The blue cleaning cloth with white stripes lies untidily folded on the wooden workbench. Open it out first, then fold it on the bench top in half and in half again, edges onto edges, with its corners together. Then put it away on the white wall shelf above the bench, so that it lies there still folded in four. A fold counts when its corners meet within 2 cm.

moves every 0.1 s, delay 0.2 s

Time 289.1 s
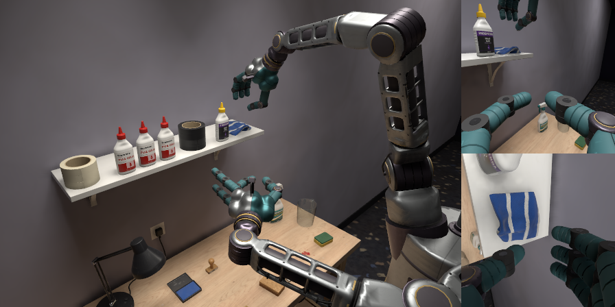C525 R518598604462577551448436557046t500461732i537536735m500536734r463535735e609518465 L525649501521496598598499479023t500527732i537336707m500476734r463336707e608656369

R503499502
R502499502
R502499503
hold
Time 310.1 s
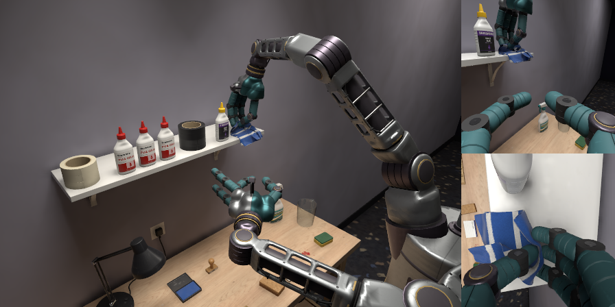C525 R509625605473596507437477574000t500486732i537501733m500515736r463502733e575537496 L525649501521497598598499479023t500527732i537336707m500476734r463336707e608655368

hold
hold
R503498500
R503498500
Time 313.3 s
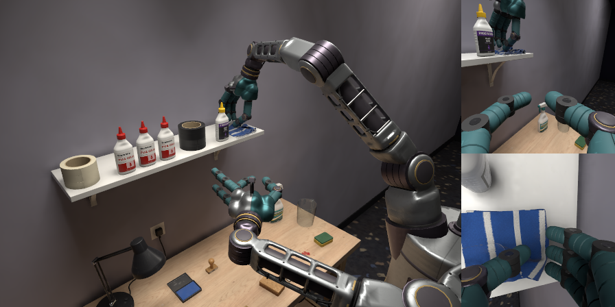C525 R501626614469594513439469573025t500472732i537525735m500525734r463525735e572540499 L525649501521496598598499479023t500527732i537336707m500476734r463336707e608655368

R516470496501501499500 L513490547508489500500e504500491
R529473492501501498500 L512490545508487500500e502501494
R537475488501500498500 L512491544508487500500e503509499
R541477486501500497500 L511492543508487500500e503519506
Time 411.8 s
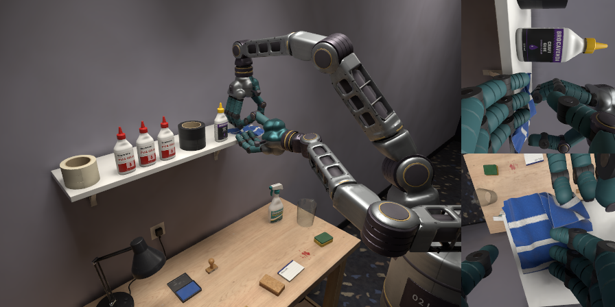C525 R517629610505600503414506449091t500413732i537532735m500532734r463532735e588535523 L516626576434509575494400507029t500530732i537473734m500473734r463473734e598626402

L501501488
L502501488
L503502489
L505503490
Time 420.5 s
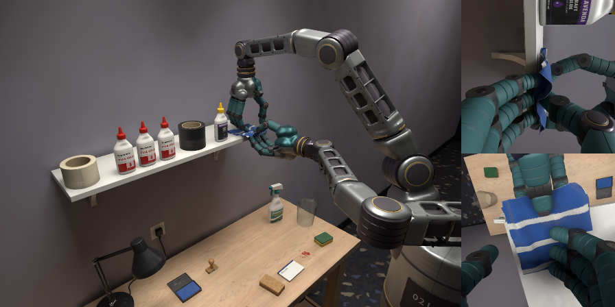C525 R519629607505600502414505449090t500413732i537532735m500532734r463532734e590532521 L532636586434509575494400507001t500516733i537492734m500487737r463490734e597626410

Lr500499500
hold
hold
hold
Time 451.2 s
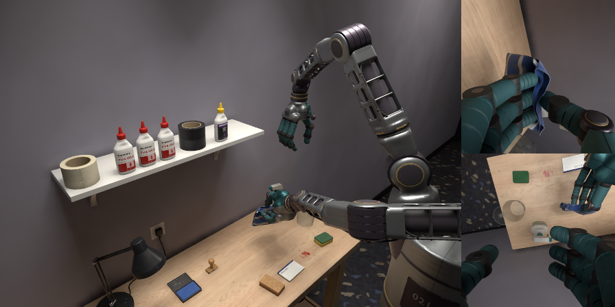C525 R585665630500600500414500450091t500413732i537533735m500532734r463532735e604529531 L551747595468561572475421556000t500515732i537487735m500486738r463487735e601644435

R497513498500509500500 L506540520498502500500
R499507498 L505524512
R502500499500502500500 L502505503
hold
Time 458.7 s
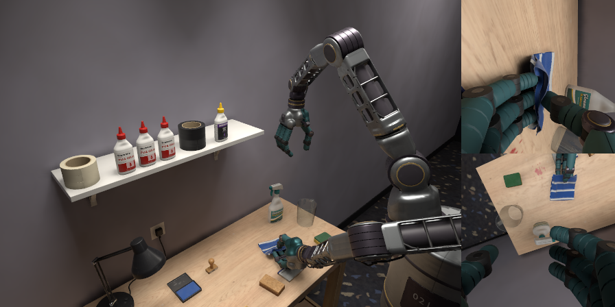C525 R582673630501600500407501464091t500413732i537533735m500532734r463532735e599532533 L567797571470557576480418554001t500519732i537487735m500490737r463487735e605662432

Lt500503499
Lt500503499
Lt500504499
Lt500504500
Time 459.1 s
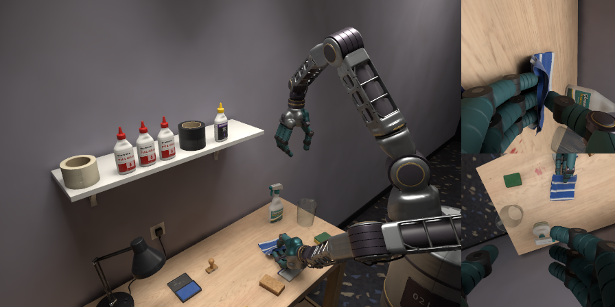C525 R582673630501600500407501464091t500413732i537533735m500532734r463532735e599532533 L567797571470557576480418554002t500523731i537487735m500493735r463487735e605662432

Lt500505500
Lt500506501
Lt500506501
Lt500506501
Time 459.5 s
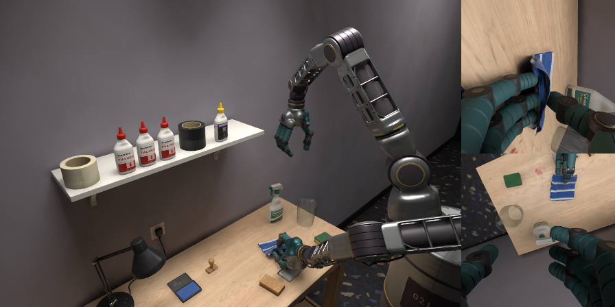C525 R582673630501600500407501464091t500413732i537533735m500532734r463532735e599532533 L567797571470557576480418554003t500528731i537487735m500497734r463487735e605662432

L502498499t500505500
L505498491499500499500t500504500
L509498481497500499500e495484500
L511496474496500499500e493477499
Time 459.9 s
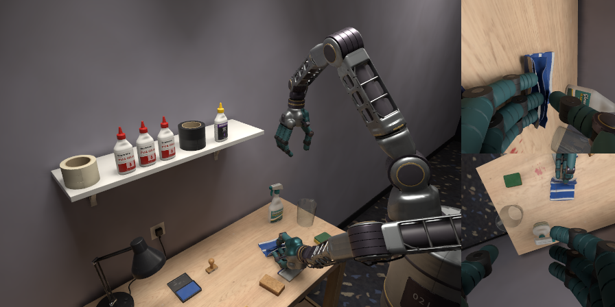C525 R582673630501600500407500464091t500413732i537533735m500532734r463532735e599532533 L567797571470558576480418554008t500535732i537487735m500498733r463487735e605662432

L513495473496500498500e494476498
L512492473496500498500
L511491474496501498500
L509493481
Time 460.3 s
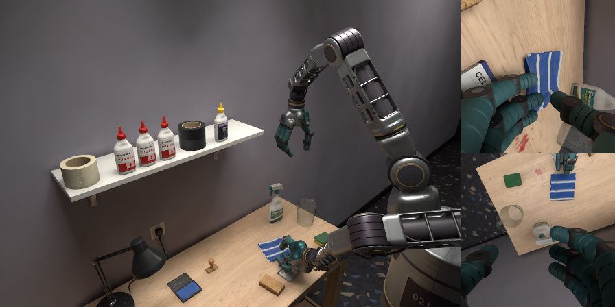C525 R582673630501600500407500464091t500413732i537533735m500532734r463532735e599532532 L571795560471562573478421557010t500536732i537487735m500498733r463487735e602653430

hold
L503499499
hold
R502499500 Lt500492500i500491500m500490501r500491500
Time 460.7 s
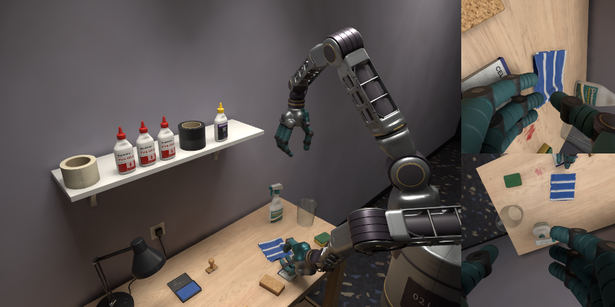C525 R582673630501600500407501464091t500413732i537533735m500532734r463532735e599532533 L574793554472564572477423560010t500536732i537487735m500498733r463487735e600646427

R501512495 L501492495500501501500t500495500i500484500m500476501r500484500
R498531488 L499483490501503501500t500501500i500480500m500480500r500480500
R496544482 L498477487502504501500i500486500m500480500e496490477
R496546482 L497476486502504500500m500486501e496491474
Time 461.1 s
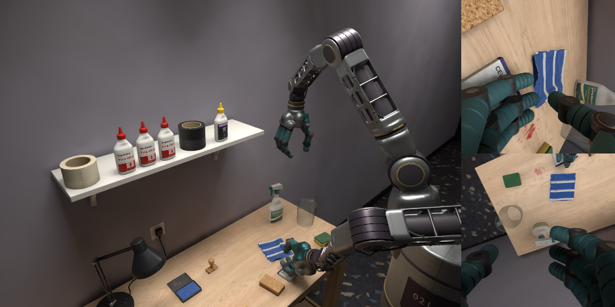C525 R582677629500600499407500464091t500413732i537533735m500532734r463532735e598532533 L574792553472564572478423560019t500532732i537477735m500485734r463477734e600646426

R497545483 L497478485502505500500
R498545483 L496480483502505500500
R497544482501500501500e478518509 L494482481502506500500
R497545481e478520509 L493486479502506500500m500499500
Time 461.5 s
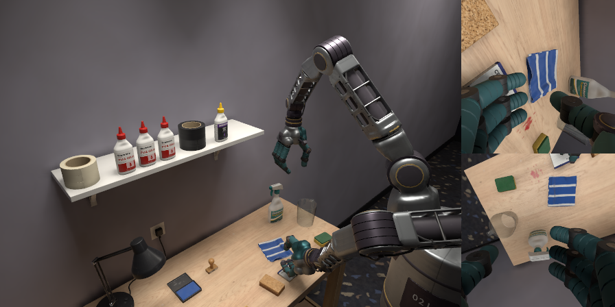C525 R580697622501600499407501464091t500413732i537533735m500532734r463532735e592539535 L572783547476562574482422560040t500536732i537467735m500468735r463467735e598640416

R496545480e480521509 L490490477502506500500
R497544479e482522509 L490493476502506500500
R496543478e483521509 L490493476502506500500
R497543477e484522510 L491494476502505500500
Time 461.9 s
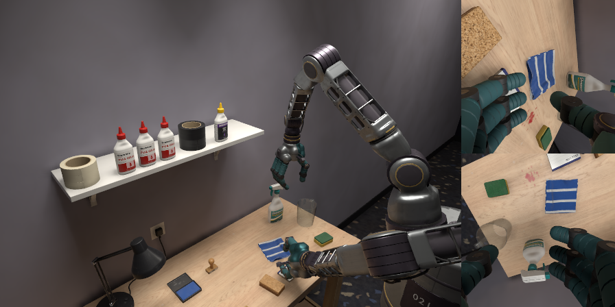C525 R577717614501600499407501464091t500413732i537533735m500532734r463532735e584546538 L569778538482561577487421560041t500536732i537467735m500467735r463466735e599643398

R497543477e485523511 L490494475502505500500
R497542478e486524512 L490494476502505500500
R496542477e487525513 L489493476502505500500
R496543477e489527515 L490493477502505500500
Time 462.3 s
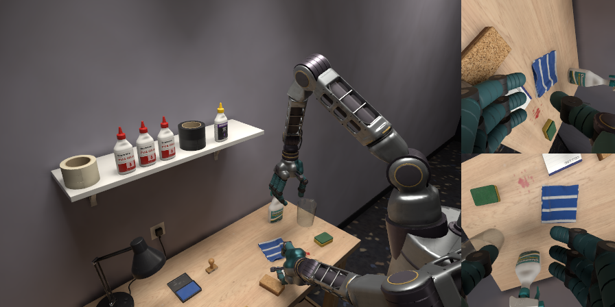C525 R575736604501600500407501464091t500413732i537533735m500532734r463532735e577555542 L564776528488561579492420560041t500536732i537467735m500467735r463466735e606657376

R497543478e490528516 L490494477502505500500
R496543478e492529517 L490494477502505500500
R496543479e494530520 L490493477502505500500e510514492
R497544481e497533523 L491493478501505500500e503503496
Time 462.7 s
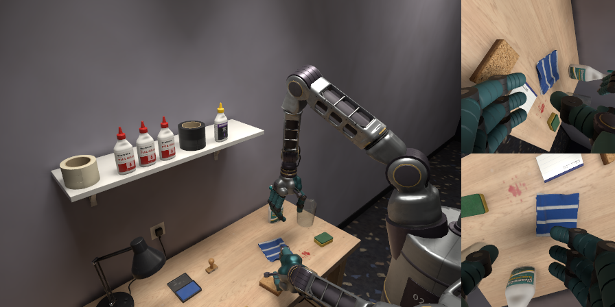C525 R573755595502600500407501464091t500413732i537533735m500532734r463532735e572565547 L559774519494560580497420559041t500536732i537467735m500467735r463466735e616671364

R497545485e500535527 L490493479501505500500e501499498
R498547488e504539530 L491494478501505499500e499498500
R499547490e508540533 L490493478501505500500e497496501
R499546491e513541535 L490493478501505500500e495494503
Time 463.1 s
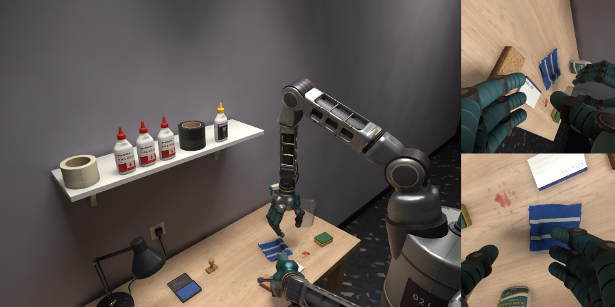C525 R572775588502600500407502464091t500413732i537533735m500532734r463532735e569579555 L555772509500558581501419558041t500536732i537467735m500467735r463466735e619674359

R499532494e514529528 L493494484501504500500e496495504
R499512498e512514518 L497496493
Re508503509
hold
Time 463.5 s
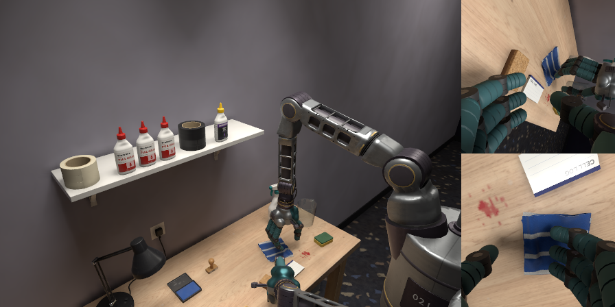C525 R571792584502600500407502464091t500413732i537533735m500532734r463532735e571594565 L551770501505557582504418557041t500536732i537466735m500467735r463466735e618671358

hold
hold
hold
L501499500
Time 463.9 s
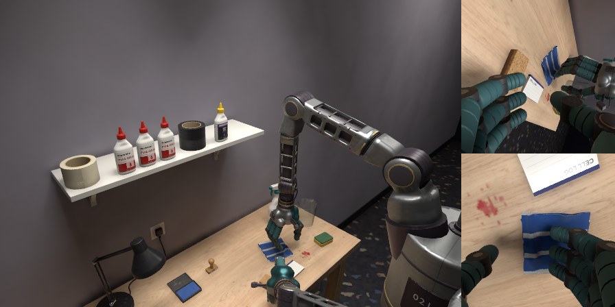C525 R571792585501600500407501464091t500413732i537533735m500532734r463532735e574594568 L551770502505557582504418557041t500536732i537466735m500467735r463466735e618671359

R502498498
hold
hold
hold
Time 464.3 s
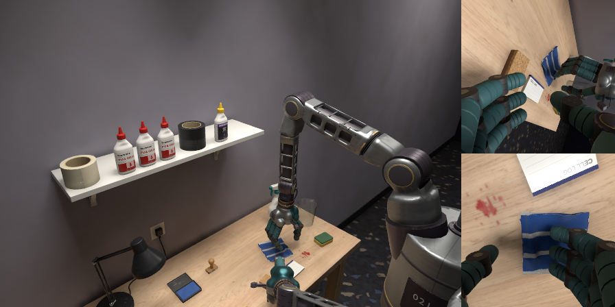C525 R570792584500600500407500464091t500413732i537533735m500532734r463532735e574594568 L551770502505557582504418557041t500536732i537466735m500467735r463466735e618671359

R508499499500493500500
R513499498500485500500
R516499497500482500500
R515498497500482501500
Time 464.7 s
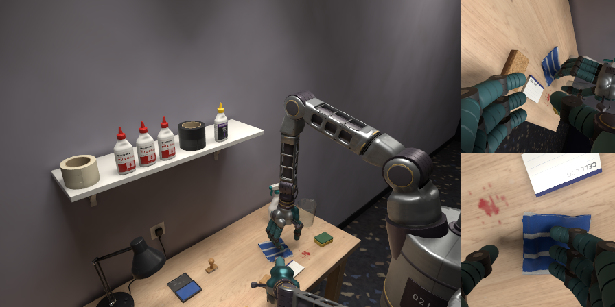C525 R572792584501600500409501458091t500413732i537533735m500532734r463532735e575594569 L551770502505557582504418557041t500536732i537466735m500467735r463466735e618671359

R514498497500483501500
R515498497499483501500
R514499497499483500500
R515500497499483500500e504503504
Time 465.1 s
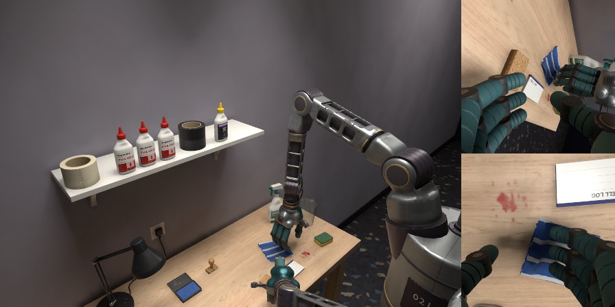C525 R577791583500600501424501435091t500413732i537533735m500532734r463532735e585593577 L551770502505557582504418557041t500536732i537466735m500467735r463466735e618671359

R514500497500483500500e503504503
R514500498500483500500e504504504
R514500499500483500500e502504503
R514500500500483500500e501504502
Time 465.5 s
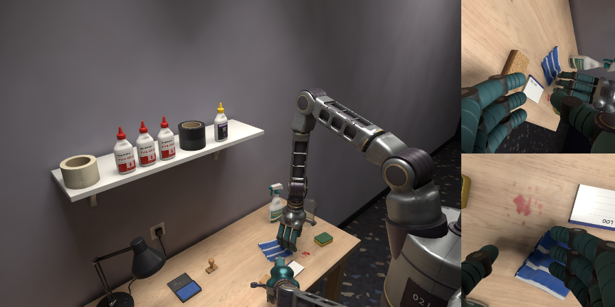C525 R582792582500600500443500418091t500413732i537533735m500532734r463532735e590593580 L551770502505557582504418557041t500536732i537466735m500467735r463466735e618671359

R512501499500483500500e501504502
R512501500500483500500e499505501
R512501501500483500500e497504500
R512501501499483500500e499505501
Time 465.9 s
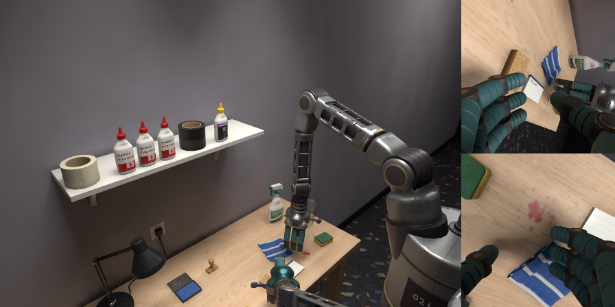C525 R587793582500600500467500406091t500413732i537533735m500532734r463532735e592594582 L551770502505557582504418557041t500536732i537466735m500467735r463466735e618671359

R511502500500483500500e497505500
R512502501500483500500
R512502500500483500500
R512502501500483500500
